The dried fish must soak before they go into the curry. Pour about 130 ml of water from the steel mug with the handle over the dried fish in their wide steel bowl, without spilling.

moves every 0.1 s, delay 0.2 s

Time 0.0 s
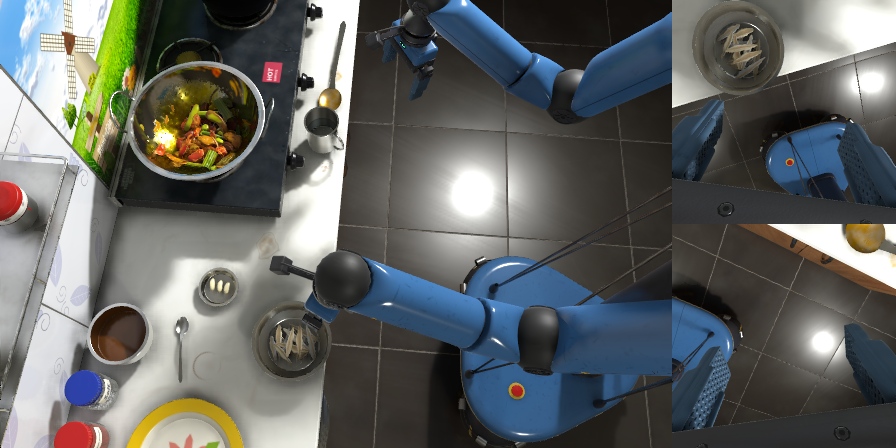C568 R527764438488599498450496587094e601733405 L489749317487598516551493586094e569722293

hold
R499499500500501501500 L500499498
R497499499 L500498496500499501500
R494498499500503503500 L499496492499498502500
R491497498500505504500 L499495487499497502500
R488496497500506506500 L498493482499497502500
R484495497499508508500 L497492478498496503500
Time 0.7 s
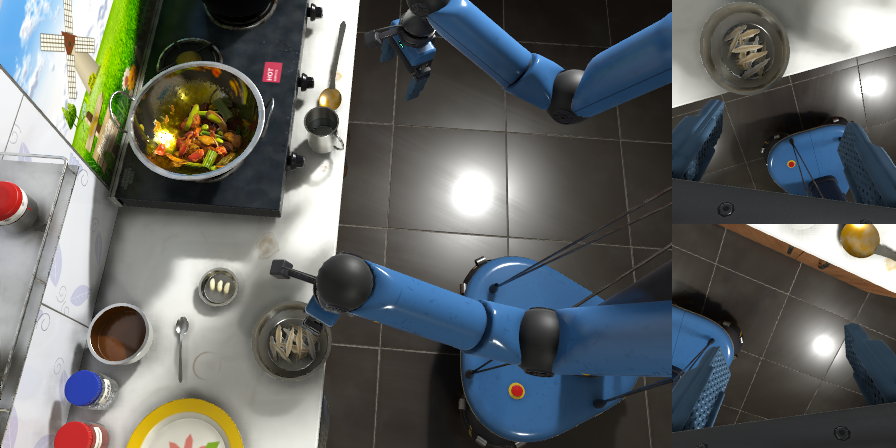C568 R525764438485599498454494588094e601733405 L489748314485598515550494587094e570722292

R481495497499510509500 L497490474498495504500
R479494496499511510500 L497488470498494505500
R477493496498511511500 L496486467497493506500
R477492496498511511500 L495485464497493506500
R477492496498512512500 L495485463497493506500
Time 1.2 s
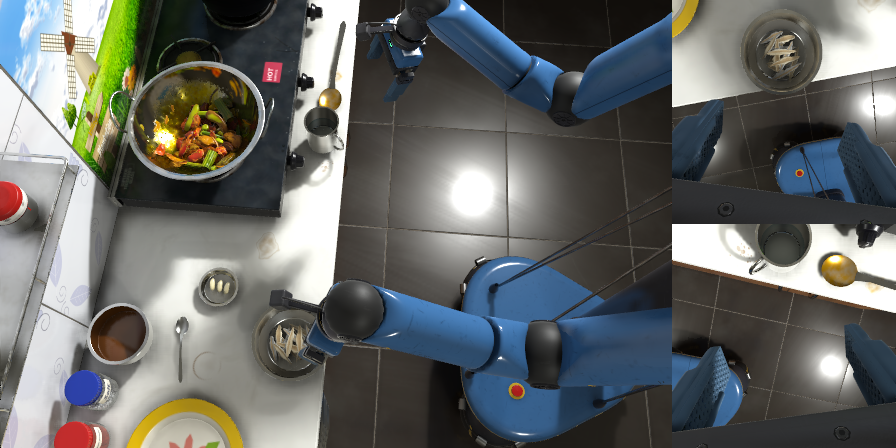C568 R515761436470595501471490595094e601733404 L487743300477597510541501591094e571723288

R477493496497512512500 L496485462497492506500
R477493496496511512500 L496486463498493506500
R477493496496510512500 L496486466498494506500
R479493496496509511500 L496487470498494506500
R481494497497509509500 L497489474498494505500
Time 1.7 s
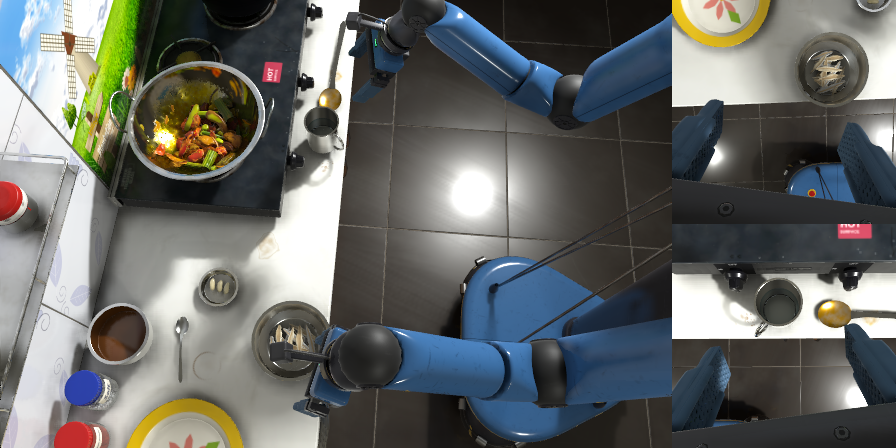C568 R502757434450586504495492600094e600733403 L485735280465594502528509596094e572724281

R484495498497507508500 L497491478499495504500
R488495498497505507500 L498493482499497503500
R492496498498504505500 L499494487499498502500
R494498498499503504500 L499495491499498502500
R496499499 L499497495
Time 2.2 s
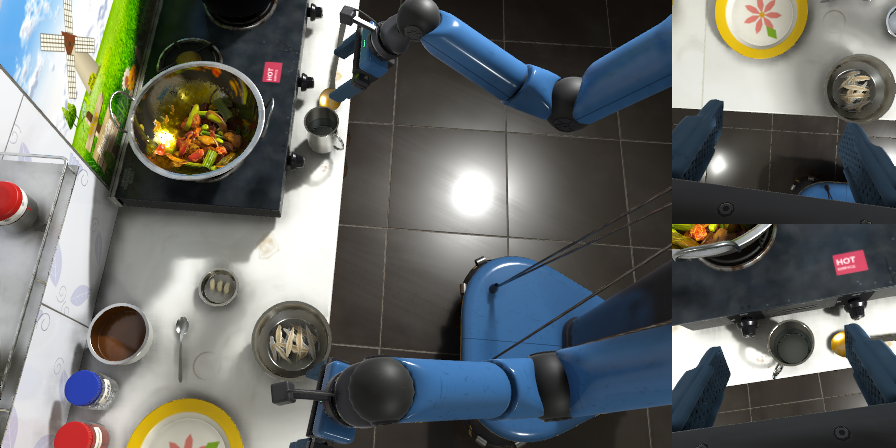C568 R493754432438578507509499600094e600733402 L483730267458591496519513597094e572724276

hold
hold
hold
R501501501 L500502501
R501506500e500507500 L500507500e500507500
R500513500e500514500 L501513500e500514500
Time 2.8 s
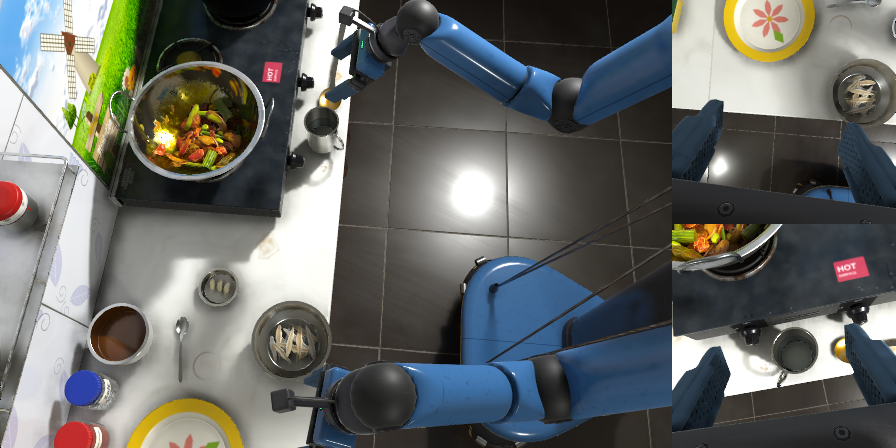C568 R491754432436577507511500599094e600734401 L483729265457590495517514597094e572724276

R500519500e500519500 L501518500e500519500
R500523500e501520500 L500523500e502521500
R500525500e502521499 L500525500e503522500
R500522500e501520500 L500522500e501521500
R501519500e500520500 L500519500e500520500
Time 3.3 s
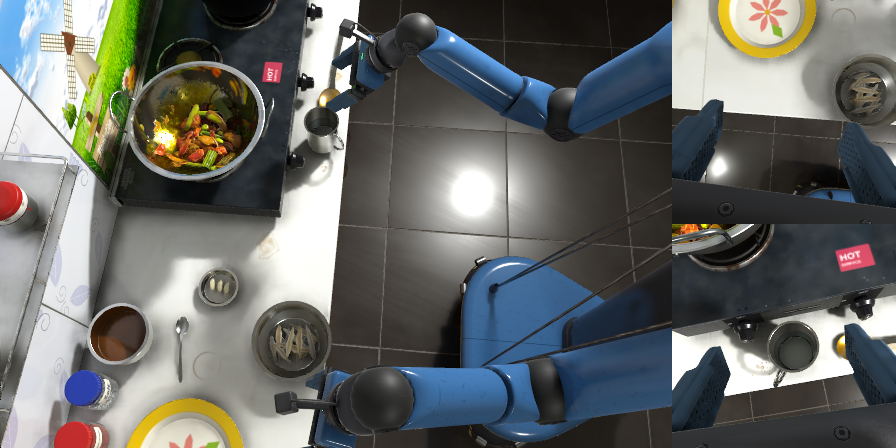C568 R491764432436577507511500599094e600741401 L483739265457590495517514597094e572732276

R501519500e500520500 L500519500e500520500
R500520500e500520500 L500519500e500520500
R500520500e500520500 L500520500e500520500
R500519500e500520500 L500519500e500520500
R500518500e500520500 L501518500e500520500
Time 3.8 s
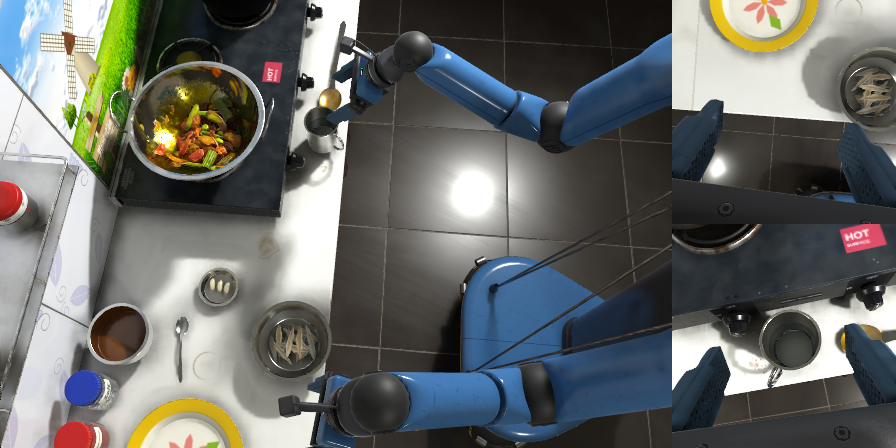C568 R491775432436577507511500599094e601752401 L483750265457590495517514597094e573743276

R500518500e500520500 L501518500e500520500
R500519500e500520500 L500519500e500520500
R500520500e500520500 L500520500e500520500
R500517500e500520500 L500517500e499519500
R500512500e498519501 L500512500e497517500
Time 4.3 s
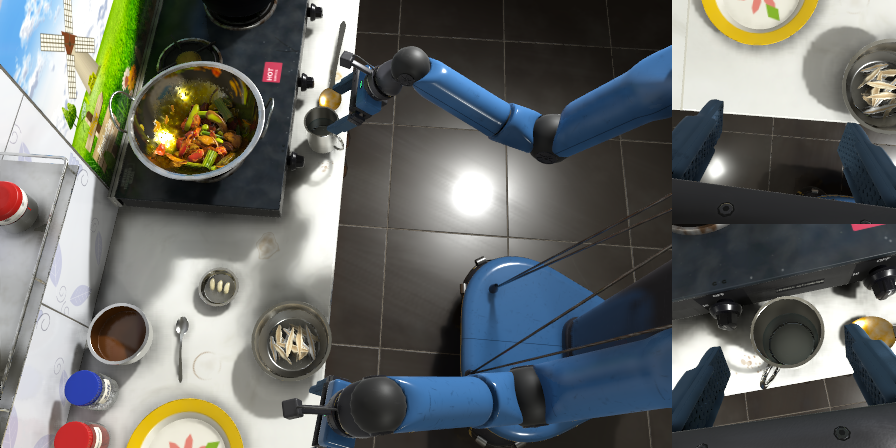C568 R491786432436577507511500599094e601763401 L483761265457590495517514597094e573754276

R501505500 L500505500
R501501500
hold
hold
hold
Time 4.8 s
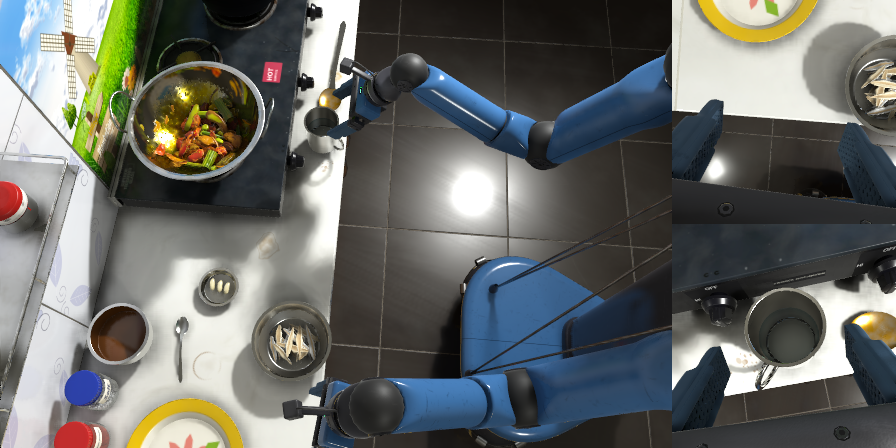C568 R491790432436577507511500599094e600770401 L483765265457590495517514597094e571761276

R497503501
R493506501
R490511502499501500500
R487516503
R486523502
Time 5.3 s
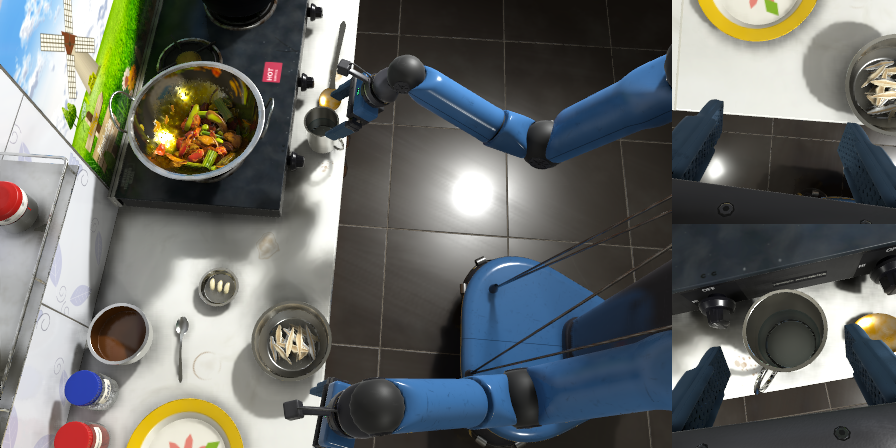C568 R489792432436577507511500599094e599770401 L483765265457590495517514597094e572761276

R488528501
R490528501
R491526501
R493521501
R495516501500500500460
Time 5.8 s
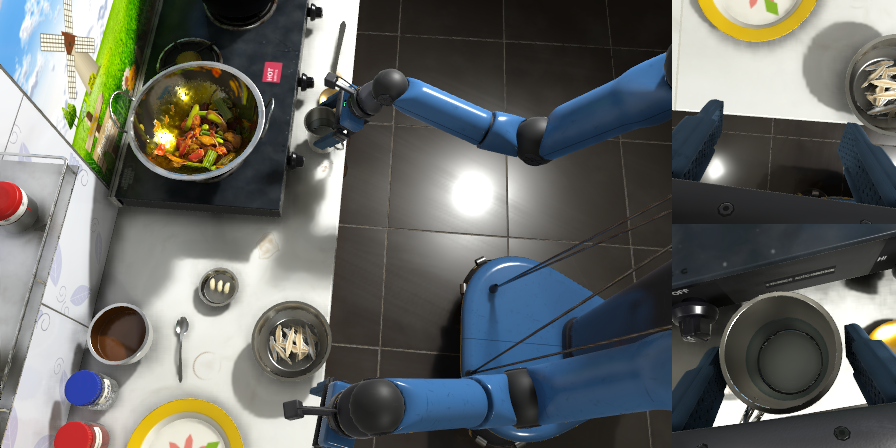C568 R483806433436577507512501599094e595768402 L483765265457590495517514597094e572761276

R497510500500500500460
R499505500500500500460
hold
R500500500500500500460
R500500500500500500490
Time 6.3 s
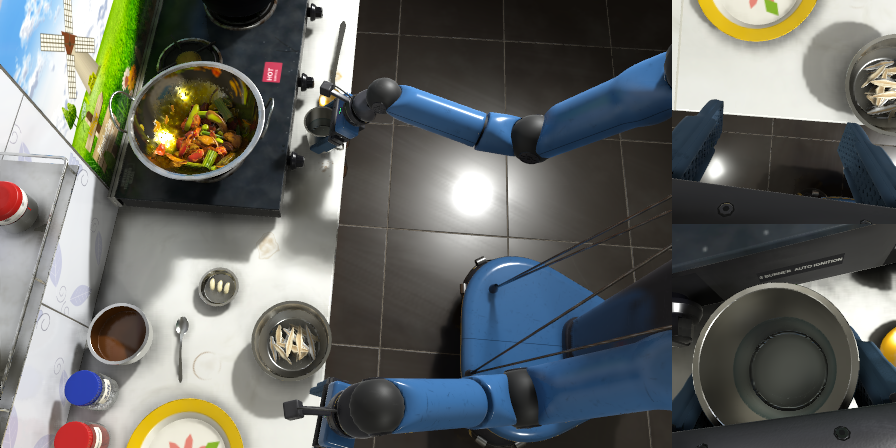C568 R480813434436577507512501599080e593767403 L483766265457590495517514597094e572761276

R500500500500500500490
R500500500500500500490
hold
hold
hold
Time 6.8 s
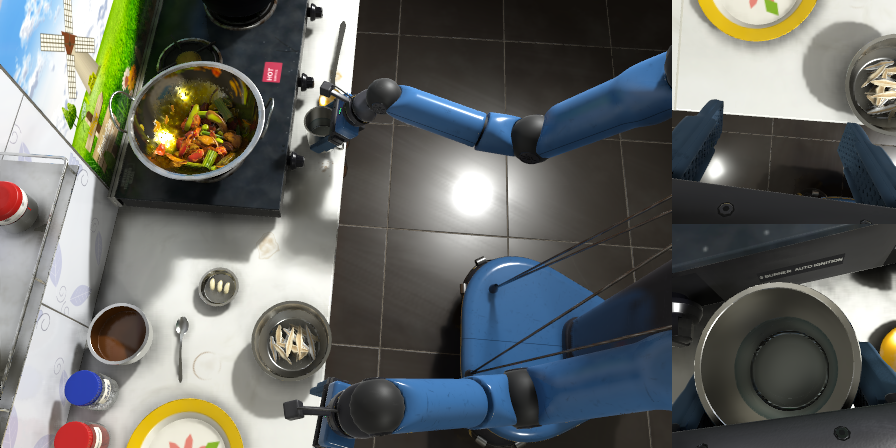C568 R480813434436577507512500599080e593767403 L483766265457590495517514597094e572761276

hold
R501496500
R502492500
R502484500
R503478500
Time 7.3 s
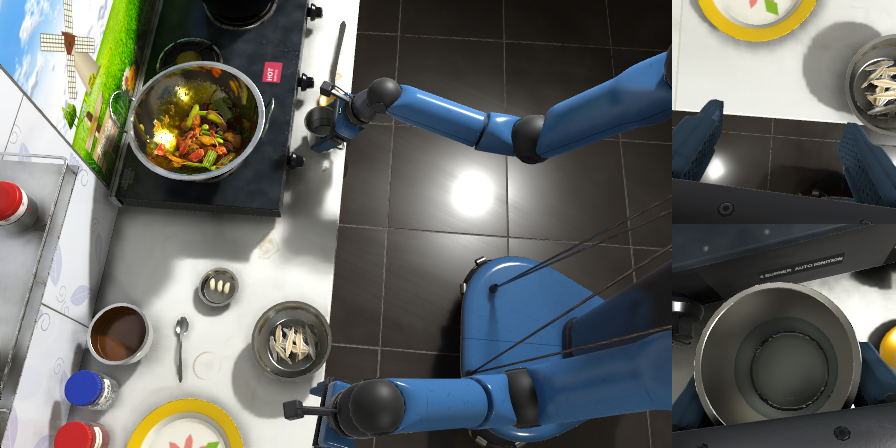C568 R481812434437577507512501599080e593767403 L483766265457590495517514597094e572761276

R504472500
R505470499
R504472499
R503477499
R502483500
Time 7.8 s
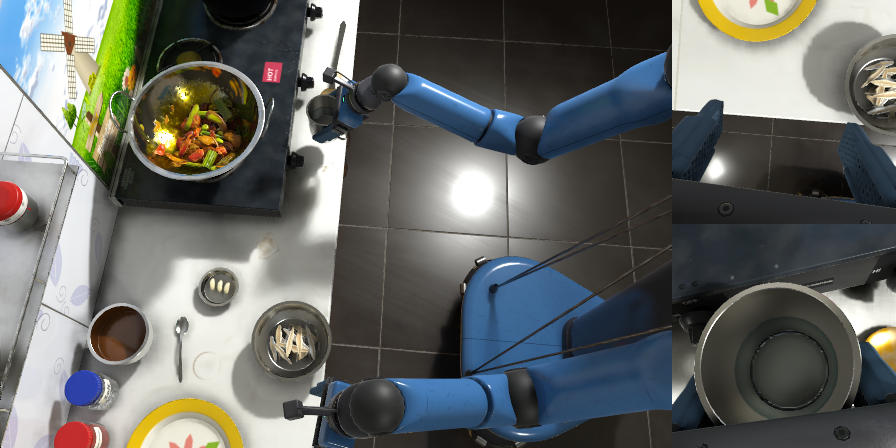C568 R483799433436577507512500599080e594768403 L483766265457590495517514597094e572761276

R502489500
R501493500
hold
hold
hold
